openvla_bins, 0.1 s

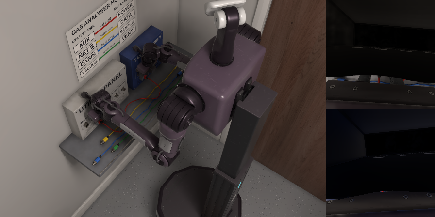R -98 -171 1870, -18 46 87, 60 -65 47, 33. L -303 52 1708, -19 45 87, 60 -65 47, 33. Base. Camera 1531, 1 -58 -81

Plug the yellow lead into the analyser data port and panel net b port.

129 126 125 128 128 128 77 129 127 125 128 128 128 77 128 128 128
